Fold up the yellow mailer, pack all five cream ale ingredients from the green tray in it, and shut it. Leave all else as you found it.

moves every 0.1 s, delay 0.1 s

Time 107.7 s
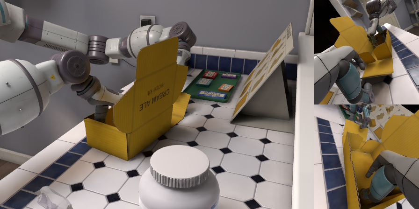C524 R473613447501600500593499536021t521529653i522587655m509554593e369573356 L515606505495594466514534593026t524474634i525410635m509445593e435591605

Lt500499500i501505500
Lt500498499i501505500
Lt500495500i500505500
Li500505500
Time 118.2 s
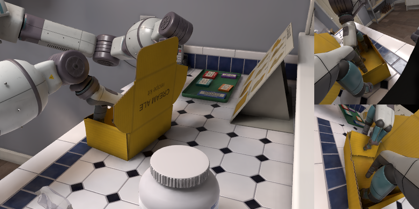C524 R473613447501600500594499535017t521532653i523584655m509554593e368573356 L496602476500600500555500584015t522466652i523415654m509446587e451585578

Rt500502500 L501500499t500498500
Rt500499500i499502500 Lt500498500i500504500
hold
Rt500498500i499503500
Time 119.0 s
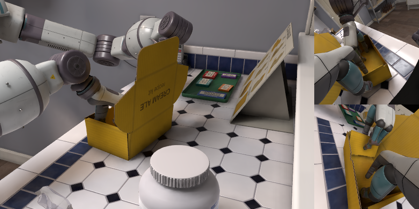C524 R473614448501600500594499535017t521532653i523585654m509554593e369573356 L496603477501600501555499583011t522463652i523416655m509446587e451585578

Rt501496501i499505501 L502504502
R502501500t502495501 L502501500
L502501500500500500500
Rt501496501i499505501 Lt500499500i501507499
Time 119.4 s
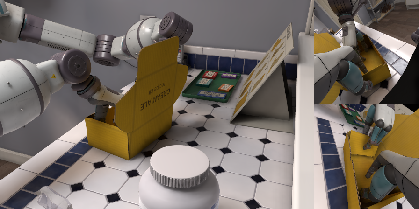C524 R474613448500600500593500535023t522528653i522588655m509554593e369573357 L497603477500600501555499583010t522462652i523417654m509446587e451585578

Ri500502500
R499502499t499499500
R499503499t499500500i500501500
R499508498 L500502501
R497513497t499500500i500500501 L500504502
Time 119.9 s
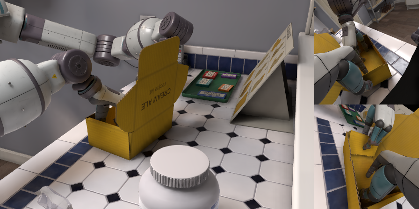C524 R474613448500600500594500535024t522527654i522589655m509554593e369573357 L496603477501600501555499583009t522462652i523418655m509446587e451585578

R497515497i500499500
Rt499501499 L501504501
Rt499500499i500498500
Ri500497500
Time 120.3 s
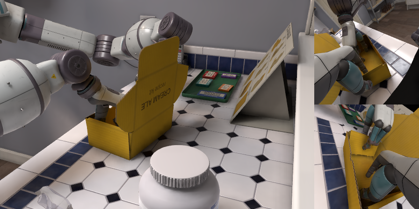C524 R474613448500600500594500535023t522528654i522589655m509554593e369574357 L496603477501600500555499583009t522461652i523418655m509446587e451585579

Rt498501499
Ri500497500
Rt498502499
hold
Ri500496500
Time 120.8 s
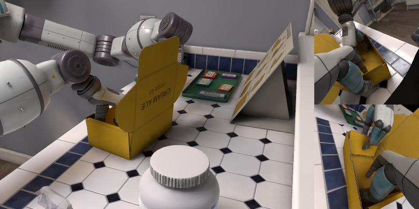C524 R474613448501600500594499535020t521530653i522588655m509554593e369574357 L496603477501600500555499583009t522461652i523418655m509446587e451586579

Rt499499500
hold
R498515496500499501500
Ri500495500
hold
Rt499498501
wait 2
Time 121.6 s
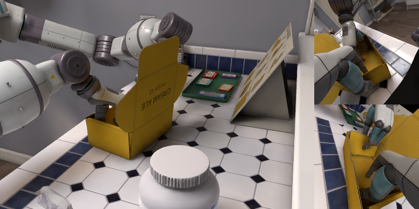C524 R473613448501600500593499535020t521531653i522588655m509554593e369574357 L496603477501600500555499583009t522461652i523418655m509446587e451586579

Rt499497501i501494500
Rt499496500i501494499
Ri501493499
Rt499495500 L501504499
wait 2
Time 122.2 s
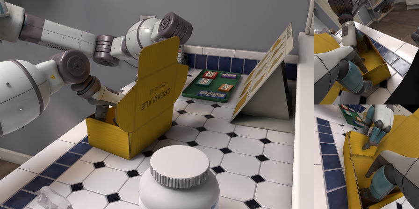C524 R474613448502600500593499535020t522530653i522588655m509554593e369574357 L496603477501600500555499583009t522461652i523418654m509446587e451586579

hold
Rt498495501i501493499
hold
Lm500500501
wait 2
Rt498494501 L502503501
hold
Ri501493498
Rt498493501
hold
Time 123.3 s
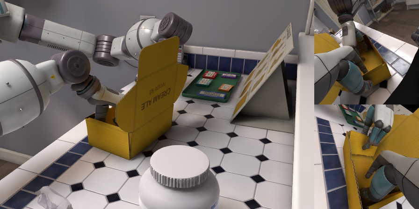C524 R473614448500600499594500535015t521532653i523582653m509554593e369574357 L496603477501600500555499583009t522461652i523418655m509446588e451586579

Rt498491501i499503501
R499514497t498490501i499505501 L501504498t499501500i500503499m500500501
Rt498489501 L499504497t499505501i500499500m500500503
Ri499507502 L498504496t499507501i499497501
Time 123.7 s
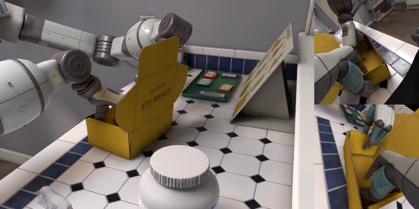C524 R473614448499600499594501535015t522532653i523581653m509554593e369574357 L496604477501600501555499583012t522464653i523418654m509446590e451586578

Rt498488501i499508502 L498504495t499506501i499496501m500500503
Ri499510502 Lm500500503
Rt498488501i498511502
Rt498487502i498512503 Li500500499
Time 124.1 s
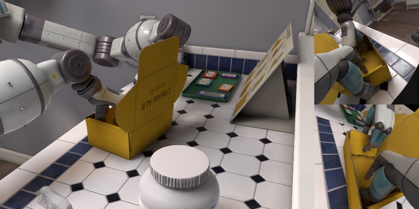C524 R473614448500600499594501535015t522532653i523581653m509554593e369574357 L495604476501600501555499583019t521469654i522414655m509446593e451586578

Ri498514503
Rt498486502i498515503
Ri498516502
Rt498486501i498516502 L502502498t501499499i500501500
Ri498517501 L502503498
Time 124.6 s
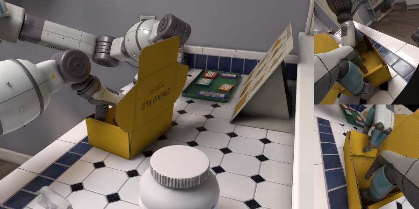C524 R473613448500600500593500536019t521529654i523584655m509554593e369574357 L495604476501600501555499583019t521470653i522414654m509446593e451586578

hold
Ri497516501 Lt500496500i500501500
Ri498513501 Lt500493499i500505499m500500497
Lt500488498i501509498m500501496
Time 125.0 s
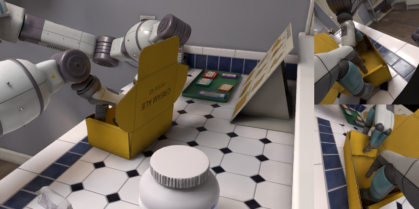C524 R473613448500600500593500536022t521529654i522589655m509554593e369574357 L495604476501600501555499583017t521468653i523416654m509446591e451586578

Rt499488500 Lt501483496i502515496m500501496
Ri498511501 L502501499t502478494i503518495m500500496
L502501500t502478494m500500496
Ri498511501 L502501500t502478493i502515496m500500496
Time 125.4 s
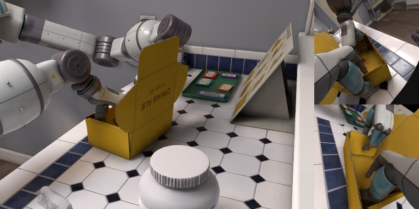C524 R473613448501600500593500536023t521527653i522588655m509554593e369574357 L496605476501600501555499583008t522463652i524422653m509446586e451586578

Rt499490500 L502501500t502479494m500500496
L503501500t502479494i502516496m500500496
Rt499491500i498511501 L503501501m500500496
L503500501t502479493i503518494
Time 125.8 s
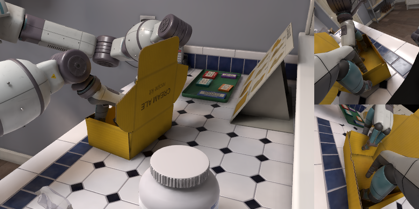C524 R474613448501600499593500536023t521527653i522588655m509554593e369574357 L496605477501600501555499583006t522460652i523422654m509446582e451586578

L503500500t502480494i503520494m500499498
Rt500492501
Li503521493m500498498
Rt500493501i499510501
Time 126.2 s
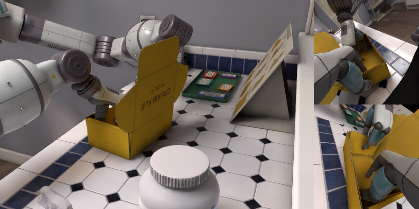C524 R473613448500600499593500536023t521528653i522588655m509554593e369574357 L496605477500600501555499583005t522459652i523422654m509444579e451586578

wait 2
Rt500493500 L503500500t501489497i502512497
Ri498508501 L503500502500500500500t500499500i500501500
L504500503499500501500t500501500i500499500
Rt500494500 L504501503
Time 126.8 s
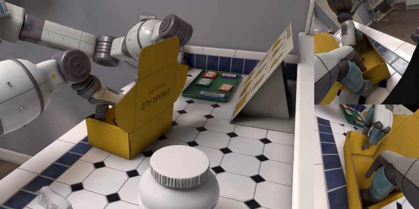C524 R473613448500600499593500536023t521528653i522588655m509554593e369574357 L496604478500600500556500583008t521459652i523418655m509444578e450586579

L504505502t500502500i500502499
Ri498508501 L503508501t500502500
Rt500495500 L503511500t500505500i500501499
Ri499507501 L503512500t500510500i499496499m500501506
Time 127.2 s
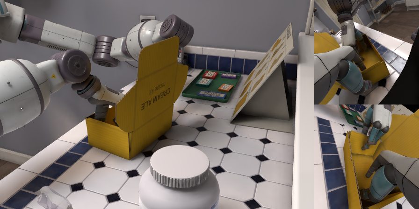C524 R473613448500600499593500536023t521528653i522588655m509554593e369574357 L497605478500600499556501583012t521462652i523416655m509443577e450587579

L503513500t500510501i499494500m500504509
Rt501496500 L502514499i499495500m500502511
Ri499506501 L501516498i499497500m499500518
L501519498i500499500m499499519
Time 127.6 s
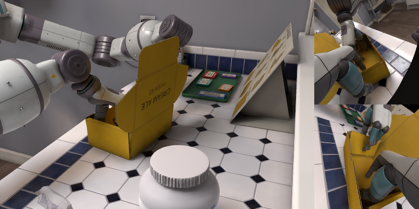C524 R473613448500600499593500536023t521528653i522588655m509554593e369574357 L497605478501600498555501583023t521471653i522409654m509447582e450587579

L501521498t500501500i500501500m499498519
Rt501496500i499505501 L501523498i500503500m499497518
Rt501496500 L501523497i500502500m499496518
L501525497m499495519
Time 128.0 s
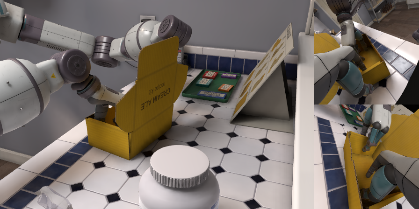C524 R473613448501600499593500536022t521528653i522589655m509554593e369574357 L496605478502600497555501583021t521472653i522412655m508449585e450587580

Rt500497500i499504501 Lm499494519
Lm499493520
Ri499503501 Lm499492521
Lm500491522
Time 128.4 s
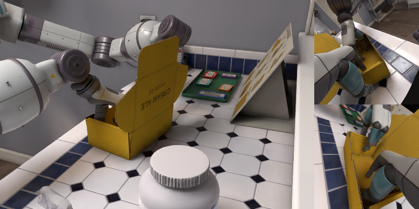C524 R473613448501600499594500535022t522529653i522589655m509554593e369574357 L496605478502600497555502583022t521472653i522411655m508448586e449588580

Lm500490523
Ri499502501 Lm499492522
L501526497t500499500i500501500m498495514
Ri500502501 L501520497t500495500i500504500m499498507
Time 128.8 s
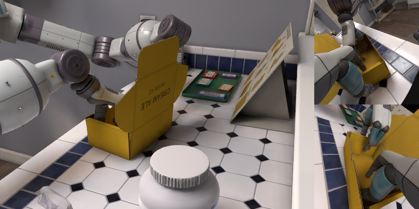C524 R473613448501600499594499535022t522529653i522588655m509554593e369574357 L496605478502600497555502583022t521472653i522412655m509447588e449588580

L502513498m500499505
Ri500502500 L503506499503499502500t500496500i500504500
Rt499497500i500502500 L503500500t500496500i500504500
L503500500i500504500
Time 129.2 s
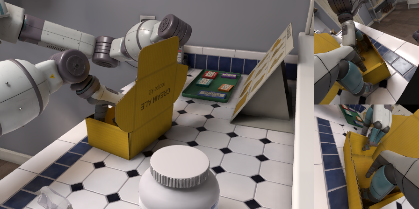C524 R473613448501600499594499535022t522528653i522588655m509554593e369574357 L496604478501600498554501584015t521466653i523416655m509446590e450587580

Ri500501500 L502502498501500502500t500496500i500499500
Rt499498500 L502504498t500496500i500499500
Lt500496500
Rt498498500 Lt500496500
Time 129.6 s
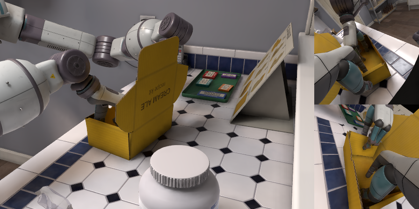C524 R473613448501600499594499535022t522529653i522588655m509554593e369574357 L497603478500600499554501584010t522461653i523416655m509446592e450587579

L502505499t500496500
Lt500496500
Rt498499500i500499500 Lt500496500
L502506499t500494498i501509498m500500499
Lt501486495i502517496m500500496
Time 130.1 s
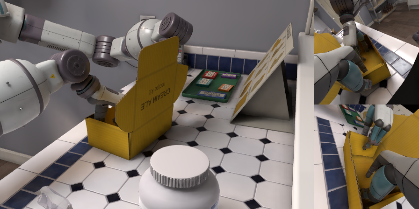C524 R473613448501600499594499535022t522529653i522588655m509554593e369574357 L497603478500600499554501584007t522458654i523416655m509446592e450587579

Lt502479492i503523493
Rt497499500 Lt502479492i502516495m500500496
Lt502479493m500500496
Rt497500500i500498501 Lt502480493m500500496
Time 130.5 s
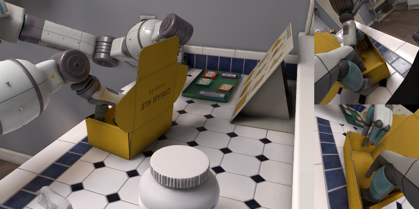C524 R473613448501600499594499535022t522528653i522588655m509554593e369574357 L497604478500600499554501584000t522453652i525429652m509445586e450587579

Lm500500496
L500506498m500500496
Rt497501500i500498500 L500509498t503481493m500500496
L500512498
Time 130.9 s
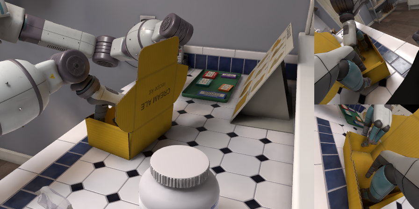C524 R473613448502600500594499535022t522528653i522587655m509554593e369574356 L497604479500600499554501584000t521452652i524428652m509445581e450587579

L500515497i502511497m500499498
L500517497t502483494i502513496
Ri501497499 L500518497e498503502
L500518497
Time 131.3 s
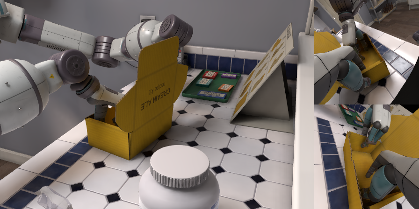C524 R473613448501600499594499535021t522529653i522588655m509554593e369574357 L497605478500600499554501584000t521452652i525428652m509444578e450587580

Rt497500500 L501520497
L501522498
Ri501495499 L501523498
Rt496499499 L501523498
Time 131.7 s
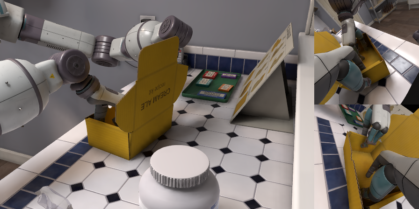C524 R473613448501600499594500535021t521530653i522589655m509554593e369574357 L497606478501600498554501584000t521453652i525429652m509443577e450587580

Ri501494499 L501523498
hold
Ri501495500
hold
Ri501495500
hold
R500513496t497499500 L501518499
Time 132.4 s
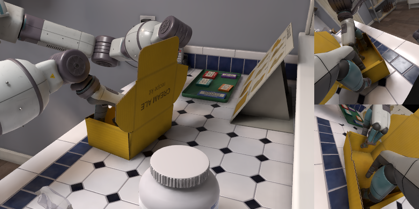C524 R473613448501600499594499535020t521530653i522587655m509554593e369574357 L497606478501600499554501584000t521453652i525430652m509443576e450587580

R500511497 L501513499
R500509498i501495500 L501509499
R500507497 L501505499
R503507493501497501500t498499500 L502505496500498501500
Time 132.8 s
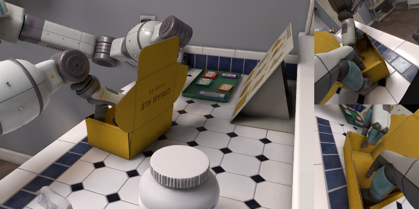C524 R473613448501600499594499535020t520529653i522586655m509554593e369574357 L497606478500600499554501584000t521453652i525429652m509444577e450587580

R508507488501495501500 L504505493500496501500
R512507483500493501500 L506505490501494501500
R515507481500492501500i500498500 L508505488501492501500
R516507480500492501500t499500501i499499500e499495498 L509505487500492501500t503480493i503515495
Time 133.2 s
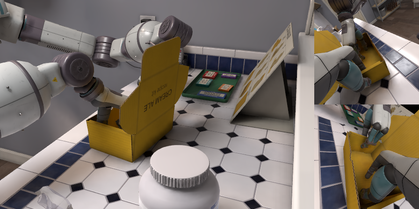C524 R478613442501600500590499544020t520528653i523583655m509554593e368573356 L498606474500600500546500589000t521453652i525429652m509444578e450587578

R516507480500492501500i499501500 L508505488500492501500
R515507481500493500500t499501500 L507505489500493500500
R512507485500494500500i499503500 L506505491500494500500
R508507490i499503500
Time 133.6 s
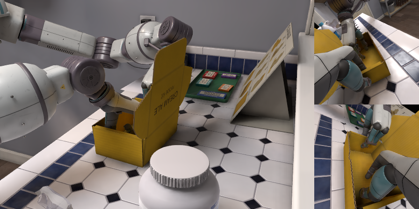C524 R482613437500600500586500552019t523529654i523583654m509554593e369571356 L500605471500600499538501592000t522453652i526429653m509444578e451587576

Rt496501500i499504501 L503505498
Ri499505501
Rt496501500
R502508497t496500499i499506500 L502506499
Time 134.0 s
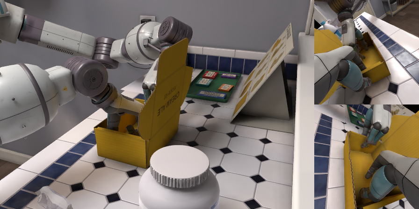C524 R483613436500600499585500552019t522530654i523584654m509554593e369571356 L501605470501600499538501593000t522453652i526429653m509444578e451587576

L502507499
R502509498i499506501e497498500 Le498496501
Re495495501 L502508499e496492501
R502509497i498507501e493493502 Le494490501
R501510498501499500500t497499500e494492504 Le493489500
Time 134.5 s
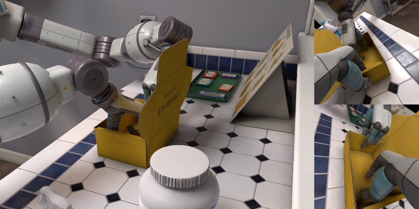C524 R483613436500600499585500552019t520530653i523584654m509554593e369568357 L501605470501600499538501593000t522453652i526429653m509444578e449584577

Rt498499500i498508501e493491504 Le493487500
R501509497e493490505 Le493486500
Rt499498500i498508501e494490505 Le493487499
R501508497e494491505 L502507500e493488498
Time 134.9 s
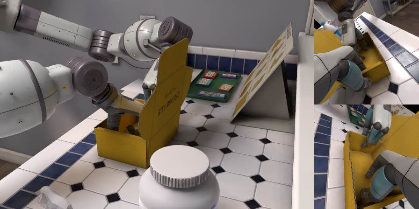C524 R483613436500600499585500553019t520530653i523585654m509554593e367562359 L501605470501600499538501593000t522453652i526429653m509444578e447578577

R501507498e495493504 L502506500e494490498
Ri498508501e496496503 L502505500e496493499
Rt500497501i498509502
hold
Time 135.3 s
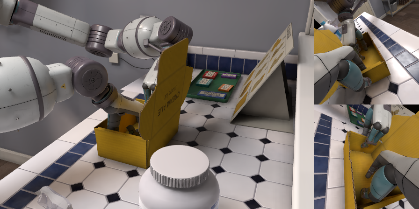C524 R483613436500600499585500552019t520530653i522586654m509554593e366559361 L501605470501600499538501593000t522453652i526429653m509444578e445574576

R501507497
hold
Rt501497500
hold
Le502492504
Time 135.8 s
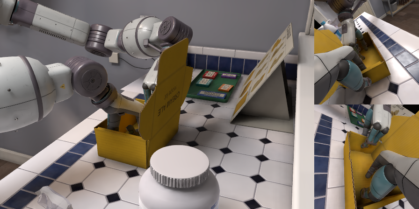C524 R483613436501600500585500553020t521529654i522586655m509554593e366559360 L501605470501600499538501593000t522453652i526429653m509444578e445574576

Le505481510
Rt500497499i498509500 Le507475512
Le507474511
Le507473510
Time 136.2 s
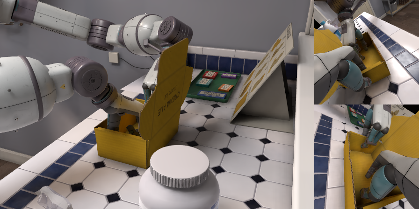C524 R483613436500600500585500553020t522530653i522586655m509554593e366559361 L501605470501600499538500593000t522453652i526429653m509444578e448565580

L502505500e506473509
Ri498510501 Le506474507
Le506475506
Le505475505
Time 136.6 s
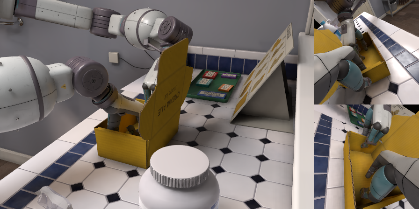C524 R483613436500600500585500553020t522530653i522586654m509554593e366559361 L501605470501600499538500593000t522453652i526429653m509444578e450553584

Le505475503
Rt499495501 Le504474503
Ri498511502 Le504475501
Le504475500
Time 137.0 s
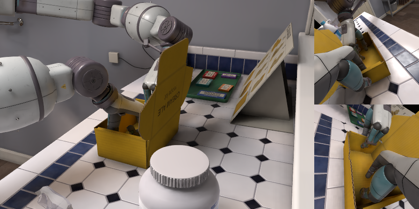C524 R483613436500600500585500553021t522529653i522587654m509554593e366559361 L501605470501600499538501593000t522453652i526429653m509444578e452542585

Le504475499
Le504477497
Rt498497500
hold
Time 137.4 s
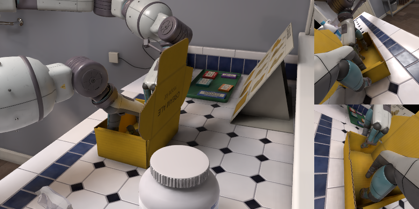C524 R483613436501600500585500553022t522529654i522587655m509554593e366559360 L501605470501600499538501593000t522453652i526429653m509444578e454533584

Ri498509501
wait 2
R499507498500501500500t499495499i498511500 L501506499501501501500t502488496i501509496
R498506499500502500500t499491500i498515500 L500507499501503501500t500498499i500502499
R497505500500502501500t499489500i498516500 L500508499501504500500t500501500i500499500
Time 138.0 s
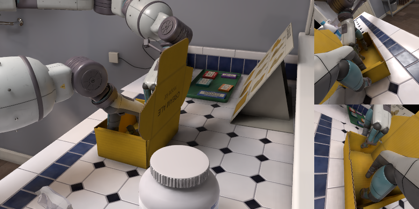C524 R483613436501600499586500551024t521528653i522591655m509554593e365559360 L501606470501600499539500592000t522453652i525428653m509444578e454533584

R496500499501502500500t499489500i498514500 L500508499502503500500m500500501
R497482499501501500500t499491499 L500507499502502500500t500501500i500499500e502498495
R499461497t500498499i500503499 L500506500i500499500e501498497
R500446496501499499500t501511499i502488499m500500498 L500505501t500504500i500496500e500500499
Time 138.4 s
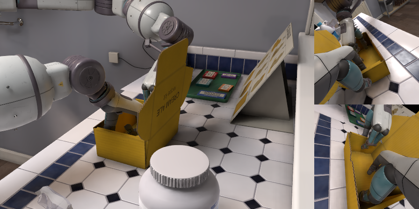C524 R481609436500600499587500550041t520518653i520604655m509554593e365555359 L501606469502600501542499591000t522456653i525427653m509443577e454532583

R497449496501497500500t502522498i503477498m500499496 L500502502t499512500i498490501m500500506e500500500
R490458485501494500500t502529494i504470495 L500486501t499515500i497486501m500501512e500493501
R483467472501490499500t502519496i503479496m500500496 L500469501t500515500i497485501e500486503
R475477461502488498500t499483503i498511502m500500503 L501459503500496501500t500511501i498488501m499501511e498481508
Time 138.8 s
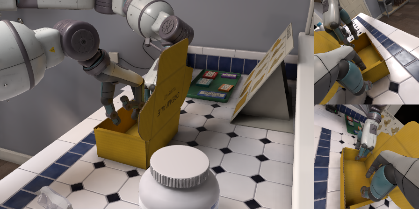C524 R479589432501600500584499555001t523544649i524577651m509553589e361547353 L501602470501600501542499591018t521468653i523415654m509445586e454529583

R470485456502487498500i497519504m500500503 L501463509500490501500m499501505
R471488455502489499500 L504474520500481500500i499498500
R473489456503491499500m500501502 L507488531500473500500i500501500
R475489457503495499500e463497481 L510496536499469501500e479489544
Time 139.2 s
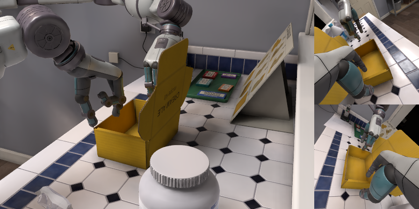C524 R465581412505600504572493569029t521523654i522593654m509554592e345547344 L503588477501600501517498598030t521477654i522406655m508446592e450523595

R477490459502498499500e465495483 L513497536499468500500i500501500
R485494473 L517499537499468500500
R494499489 L524504539499468500500m500500501
L537511540500469500500
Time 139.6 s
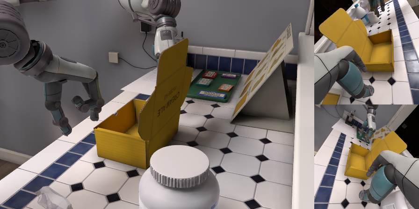C524 R459578400507600506571491570031t521522654i522593654m509554593e335546340 L508587491500600500476500597030t521477654i522407655m508446592e441520610

L547519542500470499500e493499510
L551522540500471499500e497498504
L550521539500472499500
L549522539501472499500
